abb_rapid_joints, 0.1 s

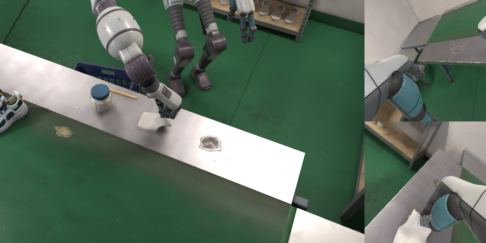R joints -35 124 56 68 130 -58 -52, 853 -489 866, -8 -10 -99, 63 76 -13, 0, tips 19 48 154, 26 65 155, 9 56 78. L joints 138 20 -81 111 68 -99 88, 674 -118 1052, 0 0 -100, -100 0 0, 119, tips 22 14 152, 30 -130 154, 6 -130 154. Torso joints 291. Camera 1679 -796 1997, -55 25 -80, 37 93 4
T_ROB_R: MoveAbsJ [-34.5,124.1,56.3,68.3,130.0,-58.3,-51.6], vmax, fine, tool0;
T_ROB_R: g_MoveTo 0.0;
T_ROB_R: Set_thumb [19.1,48.0,153.9];
T_ROB_R: Set_index [25.5,64.8,155.1];
T_ROB_R: Set_middle [9.0,55.7,78.2];
T_ROB_L: MoveAbsJ [137.9,19.7,-80.7,110.8,68.4,-98.5,87.6], vmax, fine, tool0;
T_ROB_L: g_MoveTo 119.0;
T_ROB_L: Set_thumb [21.5,13.5,151.9];
T_ROB_L: Set_index [29.9,-129.7,153.6];
T_ROB_L: Set_middle [5.8,-130.2,154.5];
Set_torso [291.3];

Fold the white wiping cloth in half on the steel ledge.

T_ROB_R: MoveAbsJ [-34.5,124.0,56.3,68.4,130.0,-58.2,-51.7], vmax, fine, tool0;
T_ROB_R: g_MoveTo 0.6;
T_ROB_R: Set_thumb [23.1,62.8,149.1];
T_ROB_R: Set_index [27.7,49.6,149.9];
T_ROB_R: Set_middle [9.0,55.7,78.1];
